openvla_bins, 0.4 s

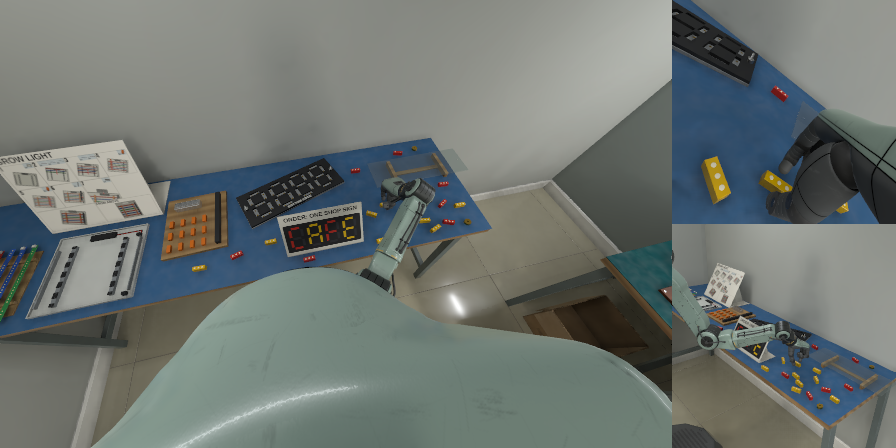R 212 -94 954, -1 47 89, -22 -86 45, 15, tips 19 32 149, 20 80 150, 8 53 90, -13 49 79. Base. Camera 799, 0 -51 -86

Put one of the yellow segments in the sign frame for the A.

128 130 131 128 127 127 34 128 128 128 128 128 128 128 128 128 128 128 128 128 128 128
